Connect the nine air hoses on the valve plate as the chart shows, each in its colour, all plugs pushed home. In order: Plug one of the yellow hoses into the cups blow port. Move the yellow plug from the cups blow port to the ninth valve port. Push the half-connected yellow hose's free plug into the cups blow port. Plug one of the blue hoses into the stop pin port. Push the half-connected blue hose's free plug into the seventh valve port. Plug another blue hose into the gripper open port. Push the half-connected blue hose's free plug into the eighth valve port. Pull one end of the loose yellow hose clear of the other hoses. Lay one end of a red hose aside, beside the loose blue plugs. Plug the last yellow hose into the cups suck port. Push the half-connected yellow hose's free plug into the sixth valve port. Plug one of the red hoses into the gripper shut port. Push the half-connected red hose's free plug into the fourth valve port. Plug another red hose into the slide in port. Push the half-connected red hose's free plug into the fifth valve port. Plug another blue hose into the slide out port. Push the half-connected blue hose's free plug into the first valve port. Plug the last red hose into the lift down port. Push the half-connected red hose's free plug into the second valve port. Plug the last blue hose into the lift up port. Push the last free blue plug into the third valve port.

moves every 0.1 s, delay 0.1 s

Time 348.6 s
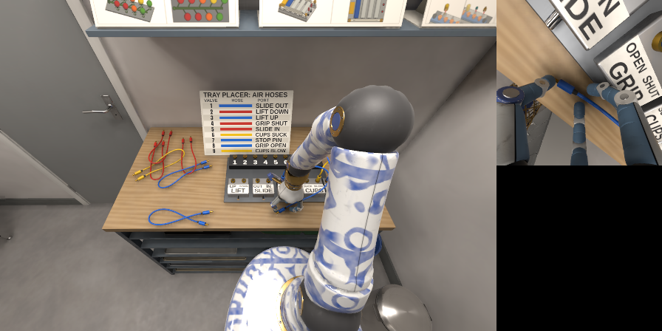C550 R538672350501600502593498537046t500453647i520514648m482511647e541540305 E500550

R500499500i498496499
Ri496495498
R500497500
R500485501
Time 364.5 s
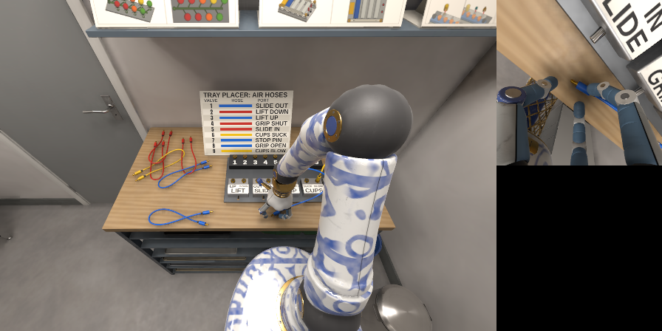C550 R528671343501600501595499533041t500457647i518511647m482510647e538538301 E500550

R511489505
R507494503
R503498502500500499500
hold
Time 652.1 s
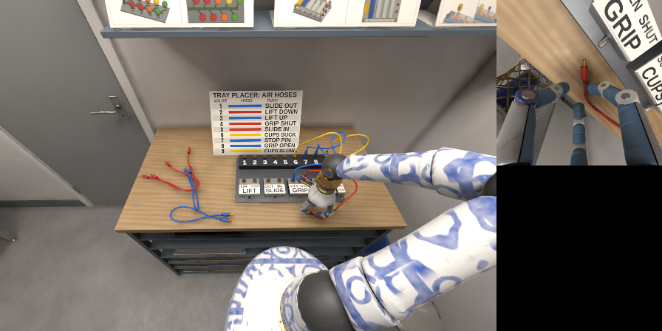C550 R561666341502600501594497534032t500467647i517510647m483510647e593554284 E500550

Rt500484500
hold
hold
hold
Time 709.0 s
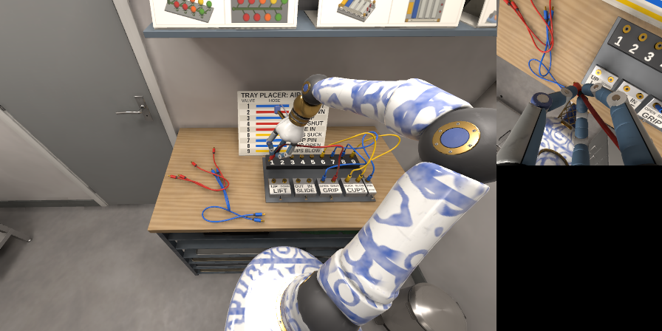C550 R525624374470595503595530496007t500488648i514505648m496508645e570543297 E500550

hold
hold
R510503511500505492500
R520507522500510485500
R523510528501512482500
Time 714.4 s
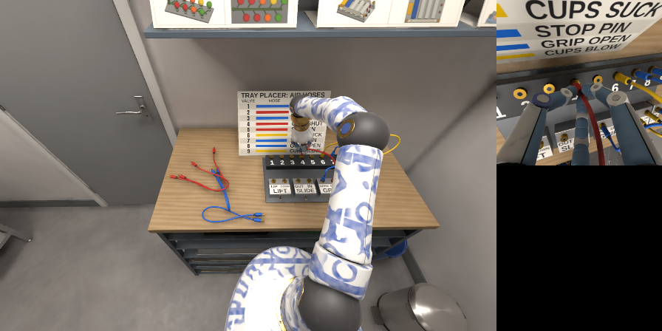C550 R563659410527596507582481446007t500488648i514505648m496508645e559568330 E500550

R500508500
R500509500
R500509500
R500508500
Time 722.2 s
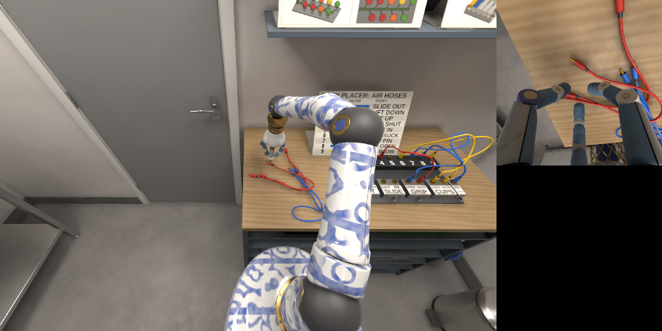C550 R527662400499600501575501434030t500477647i520511646m480512647e554566330 E500550

R502513498
hold
R500500500
hold
Rt500488500i495498500m505497500
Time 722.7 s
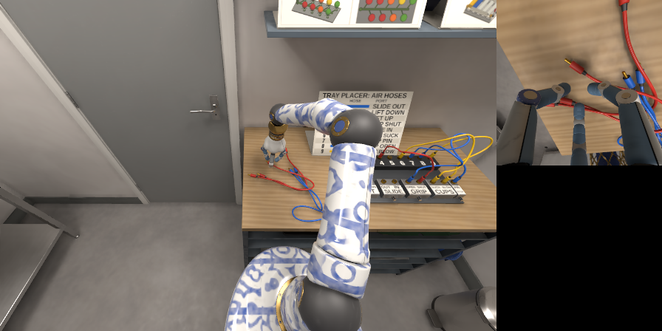C550 R528665400499600502575502434030t500477647i520511646m480512647e555567330 E500550

Rt500479500
Rt500478500
Rt500484499
Ri499499500
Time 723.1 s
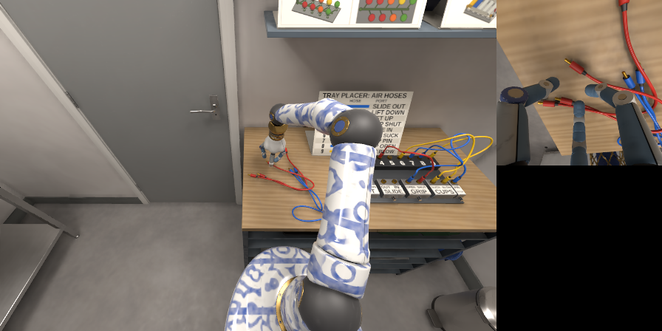C550 R528665400499600502575502434038t500455647i515509646m484509647e554567330 E500550

hold
Rt500499500
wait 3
R508516506500505500500
R514530511500509500500
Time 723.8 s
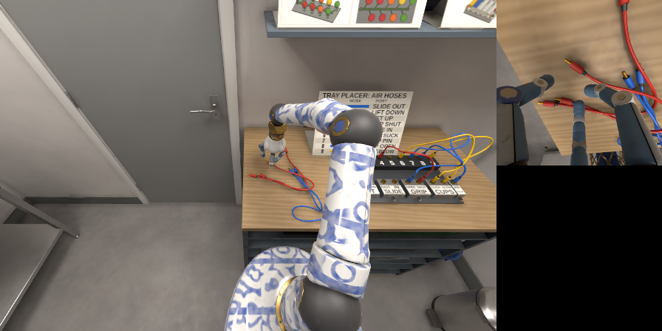C550 R528666400499600502575502434040t500451646i515509647m485509647e555568331 E500550

R511524509
R504508503
R501500500501501500500
hold
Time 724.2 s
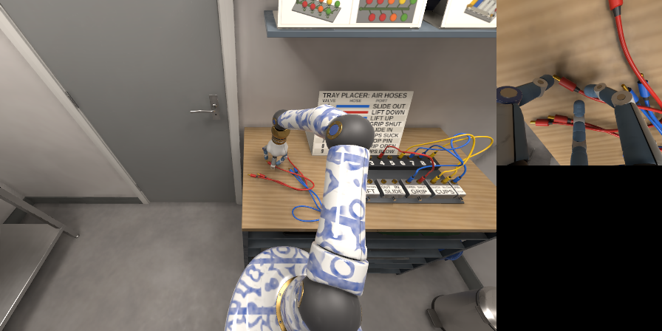C550 R532674403499600502570502428040t500451646i515509647m485509647e555572334 E500550

hold
R500500499
R500504498500501500500
R499509497500502500500
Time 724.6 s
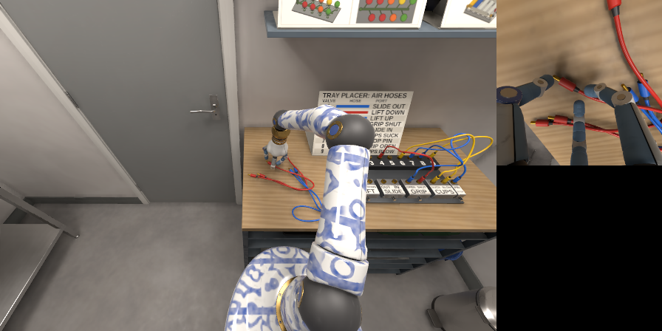C550 R532674403499600502569502428040t500451646i515509647m485509647e555572334 E500550

R499509498
R499506499
R500503500
R500502500
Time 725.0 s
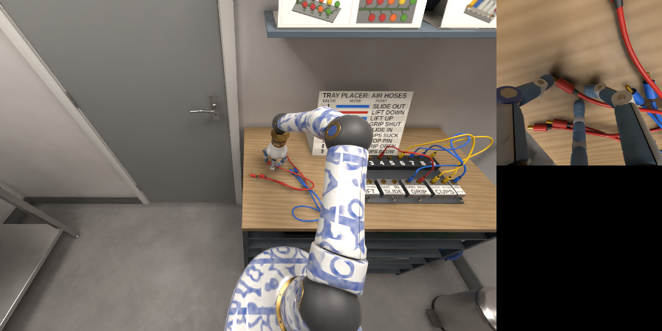C550 R531677402499600502568502427040t500451646i515509647m485509647e554573334 E500550

Rt500501501
hold
hold
Rt500501500i497498500m503498500
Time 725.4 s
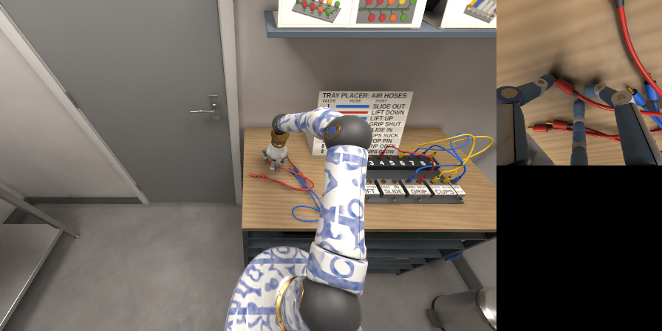C550 R531677402499600502568502427040t500451647i515509647m485509647e555573334 E500550

hold
Rt500501499i497498500m503498500
Rt500501499i497498500m503498500
Rt500501499i497498500m503498500
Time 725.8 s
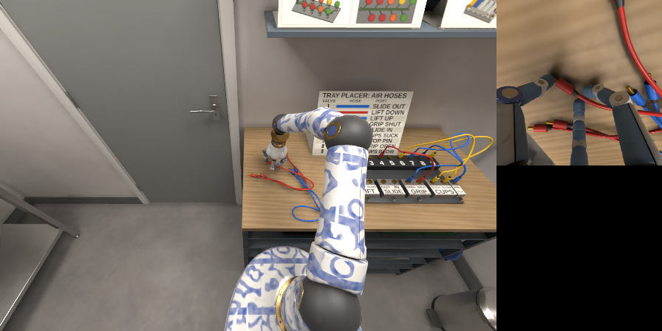C550 R531677402499600502568502427035t500451647i512507647m487507647e555573334 E500550

R501501500i497498500m503498500
Ri497498500m503498500
Rt500501501i497498500m504498500
hold
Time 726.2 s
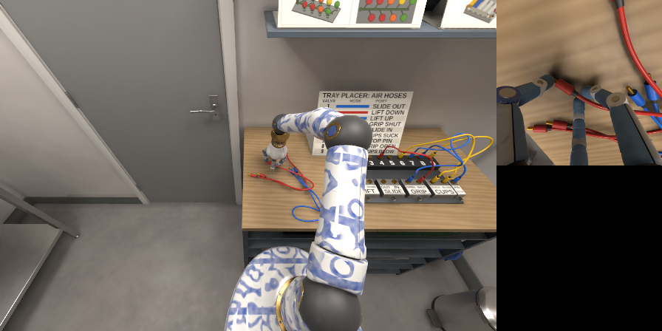C550 R532678402499600502568502427030t500451646i509505647m491505647e555573334 E500550

Rt500501502i498499500m504499500
hold
Rm501500499
R500500500501500501500t500502500m500500499
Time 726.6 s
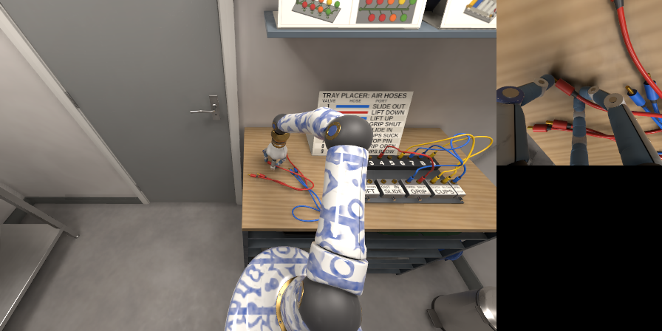C550 R532677402499600503568503427028t500451648i508504647m494504647e555573334 E500550

R501499499506497507500
R503499497512495513500t500501498
R503498497516494516500t500499498i499500499
R502498497517495517500t500498499
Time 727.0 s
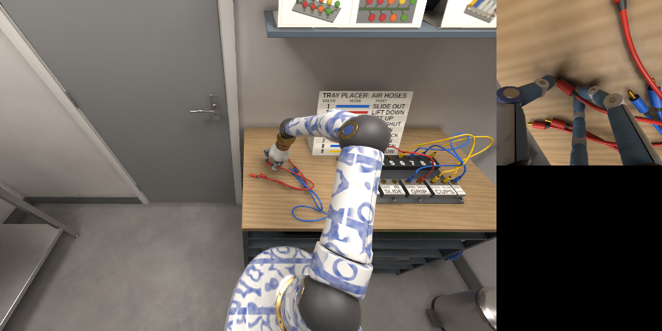C550 R532677402484597517570523432027t500453646i508504647m493504647e565570329 E500550

R502498498517497518500
R503499497517499519500
R503500497518500519500
R503501497518500519500
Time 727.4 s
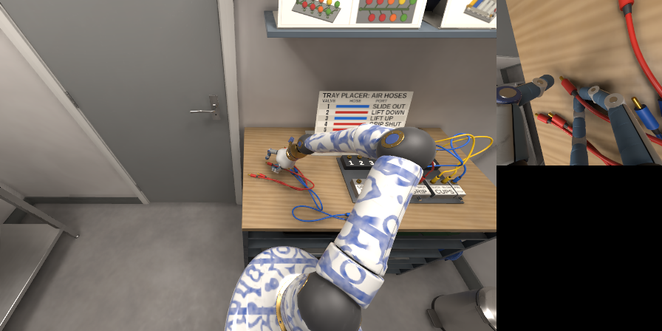C550 R532677401460583538562555444028t500451646i507504647m493504647e585574320 E500550

R503501497518500519500
R503500498516500518500
R502499499511500512500
hold
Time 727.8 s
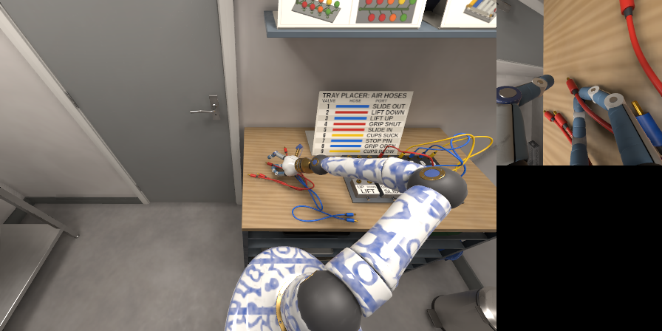C550 R533677401444563554547578458028t500451646i507504647m493504647e604594310 E500550

R499499500
hold
hold
hold
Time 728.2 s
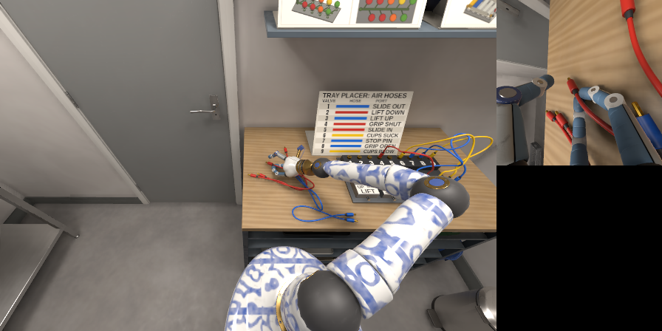C550 R533677401443562554546579459028t500451646i507504647m493504647e605595309 E500550

Rt500509501
Rt500506502
Rt500506502
Rt500507502
Rt500509501
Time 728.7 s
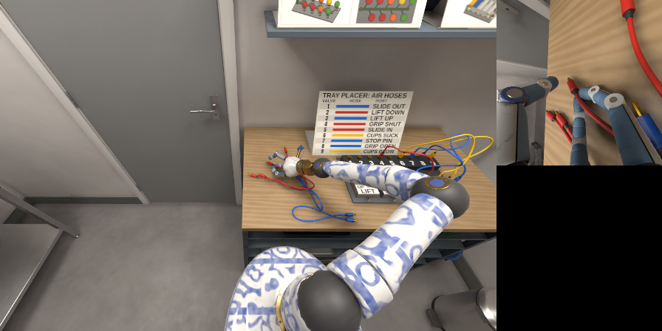C550 R533677401443562554546579459023t500458648i507504647m493504647e605595309 E500550

Rt500510500
Rt500511499
Rt500511499
Rt500511499
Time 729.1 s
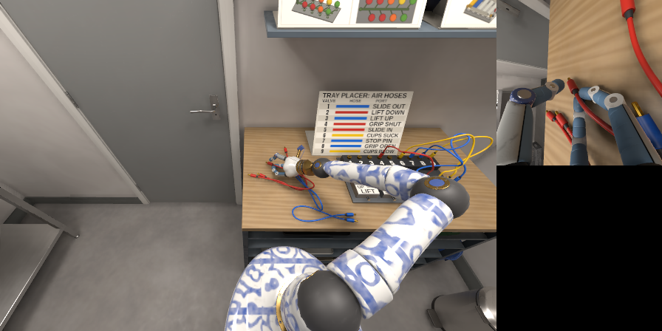C550 R533677401443562554546579459015t500470648i507504647m493504647e605595309 E500550

Rt500509499
hold
hold
Rt500506501
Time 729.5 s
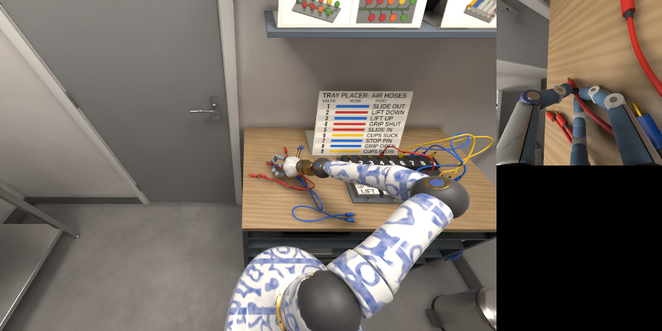C550 R533677401443562554546579459008t500481647i507504647m493504647e605595309 E500550

Rt500506500
Rt500507500
Rt500509499
Rt500509498
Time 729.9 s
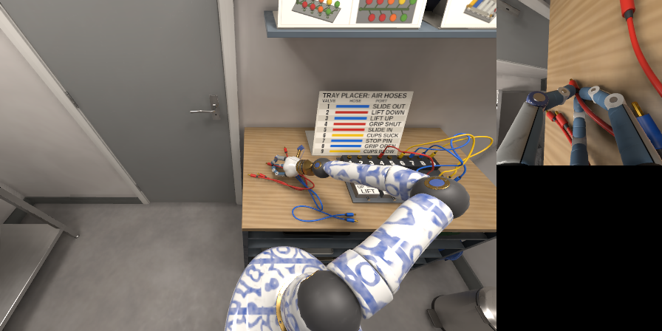C550 R533677401443562554546579459005t500486648i507505647m493505647e605595309 E500550

Rt500511497i499497500m501498499
Rt500512494i499495499m501496498
Rt500512493i498492498m502494498
Rt500510494i497490496m503492497
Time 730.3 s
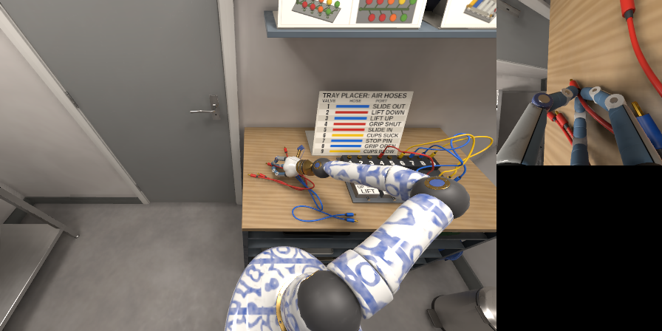C550 R533677401443562554546579459004t500490648i508507648m492506647e605595309 E500550

hold
hold
hold
R502481501496497494500
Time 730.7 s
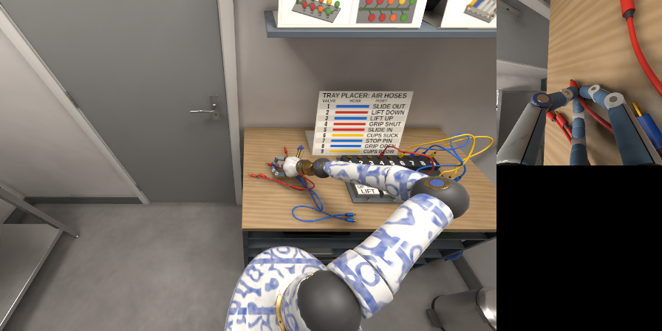C550 R533677401443562554546579459004t500490647i509504648m491504647e605595309 E500550

R504463501491494489500e480452503
R505454498490492488500e480451498
R507453494491492488500e483459494
R509453490493491489500
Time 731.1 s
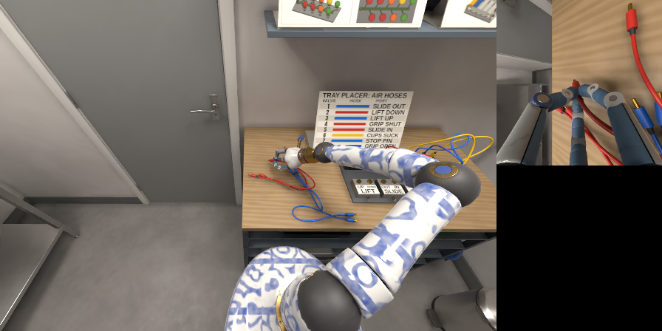C550 R535663400448574543559567455004t500491647i510501647m491503647e598577308 E500550

R511455488493491490500
R510456487494491492500
R509456486494491492500
R509456486495491493500t500496501i495506500m505502499e491481489
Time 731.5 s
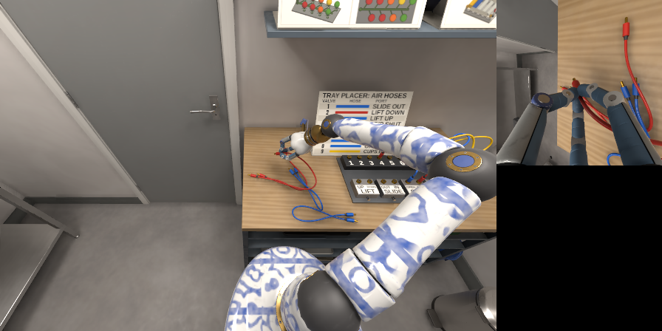C550 R539644395455584530573554458000t500495645i509499646m491502647e593565303 E500550

R509456486495490493500t500495502i497507501m503502500e493485491
R500502501500500500500i497505500m502502499e500501501
Ri499501500
hold
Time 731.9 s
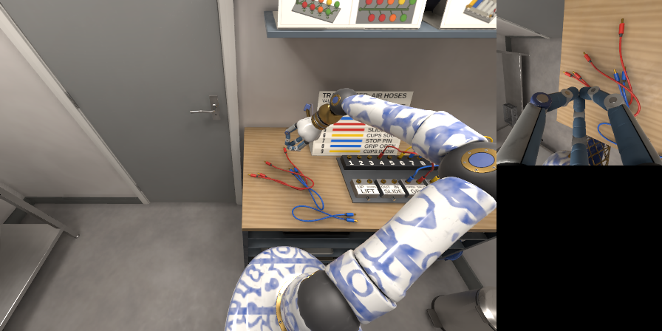C550 R541638393457587525577550461002t500490647i507505647m493504647e593563302 E500550

R500498499
hold
hold
R501490497499498499500
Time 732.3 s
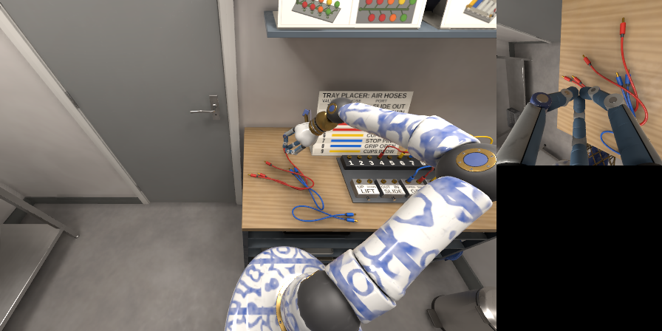C550 R541638393457586526577550461002t500490647i508505647m493504646e593563301 E500550

R502475493498495497500
R505464489497492495500
R507458488497491495500e493488492
R509457487497491496500e494489492
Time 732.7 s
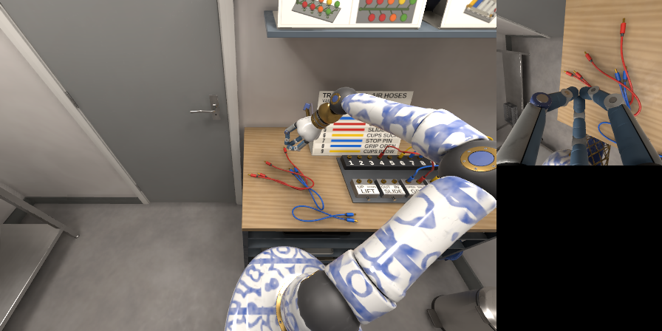C550 R542627389459589520582545466002t500490647i508505647m493505646e590558298 E500550

R509458487498490496500e494491494
R507464489498491497500e494492496
R505473492498493498500e495495499
R503483496e497497500
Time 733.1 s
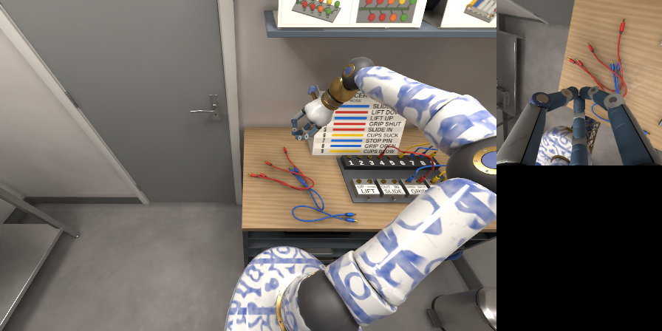C550 R545611384462591513588540475002t500490647i508505647m493504646e587554296 E500550

Re499499501
hold
R500500500
R500500500i501500499m499501500
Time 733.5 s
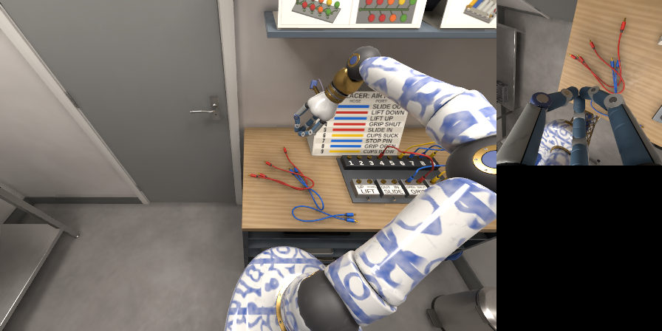C550 R545608384462592511589540477002t500490647i508505647m493504646e587554296 E500550

R495514504498503497500t500494500i506503499m494503500
R487534509496507494500t500489500i511506499m489506500e490502516
R482546513495509492500t500488500i512507500m489506500e486505523
R483549514495510492500e484506526
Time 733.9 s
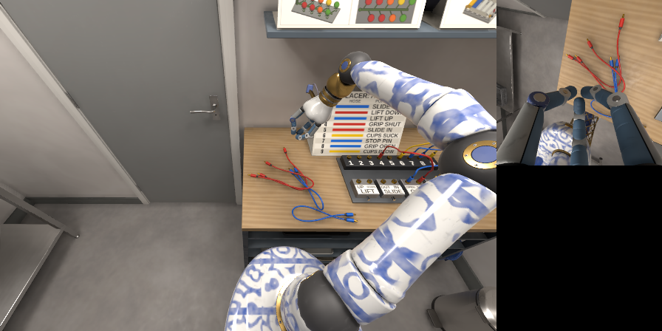C550 R542617386468594510589534470016t500483647i514508646m486508646e584555302 E500550

R483549515495511491500e481508529
R483548517496511491500e479510532
R482549518496511491500e477513533
R482550517497511491500e475516533
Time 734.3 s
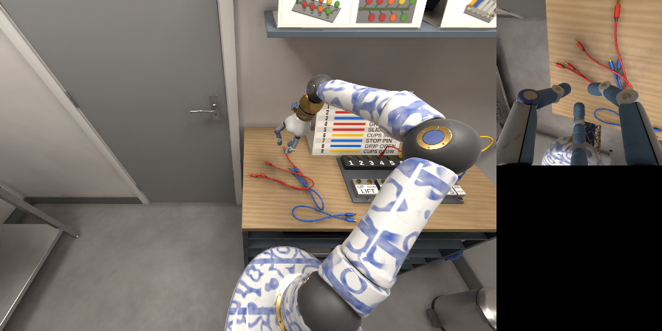C550 R536638393480598506587520454030t500477647i520512646m481511646e575560316 E500550

R481551516497511490500e472520533
R481549515497511490500e470522532
R483542513498509492500
R487533510500507494500
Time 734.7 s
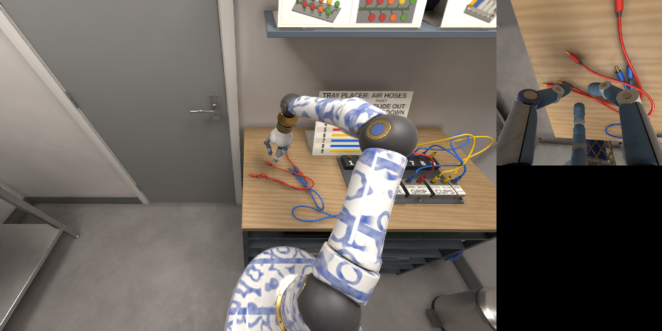C550 R529659399494600502580506440030t500477647i520512646m481511646e564569329 E500550

R493519505501504496500
R497507502501502498500
hold
R500500500
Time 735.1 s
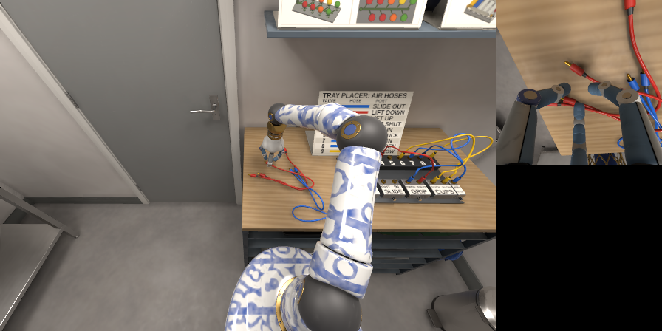C550 R526666401499600502577502436030t500477647i520512646m481511646e560572332 E500550

hold
hold
Rt500483500i495497500m505497500
Rt500479500
Rt500478500i495497500m504498500
